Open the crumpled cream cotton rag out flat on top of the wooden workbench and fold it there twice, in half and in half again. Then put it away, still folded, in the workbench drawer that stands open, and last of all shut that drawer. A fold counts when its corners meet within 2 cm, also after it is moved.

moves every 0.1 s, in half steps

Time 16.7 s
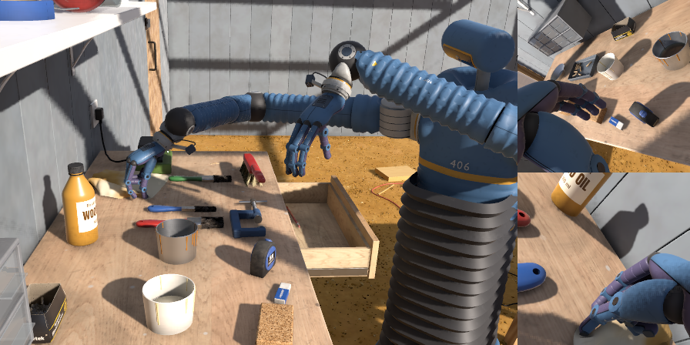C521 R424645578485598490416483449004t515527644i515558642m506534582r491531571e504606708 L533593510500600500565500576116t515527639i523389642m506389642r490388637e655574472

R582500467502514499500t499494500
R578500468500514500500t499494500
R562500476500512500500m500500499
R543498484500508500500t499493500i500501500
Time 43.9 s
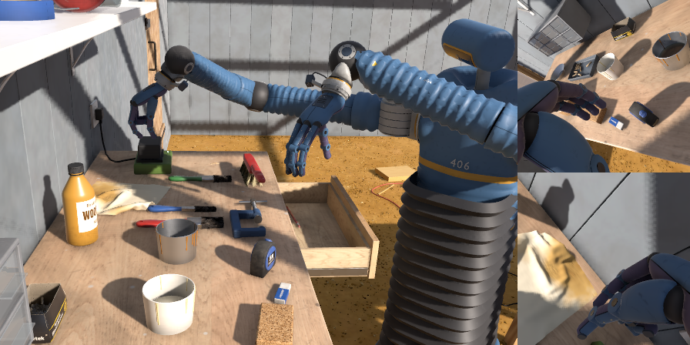C521 R423609606499600500403499474008t517525644i515562642m506535580r491531571e506598713 L533593510500600500565500576116t515527639i523389642m506389642r490388637e655574471

R523550495497496509500i500495500
R533572491495494512500t499503499i500496499m500500501r500500498 L503496501
R537584490496494514500t499498499i500498500m500500502r500500499
R537586490496494514500
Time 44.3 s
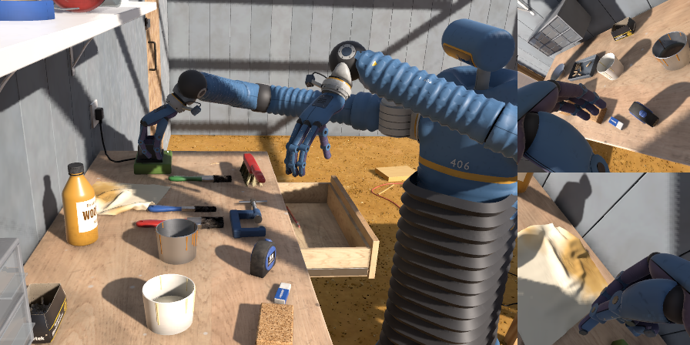C521 R429625604490599497405489470003t517529644i515558642m506535580r491532570e509601721 L533593510500600500565500576116t515527639i523389642m506389642r490388637e655574471

R533582491495494512500r500500501
R527574493495496510500m500500501
R517562494
R508548498499498503500
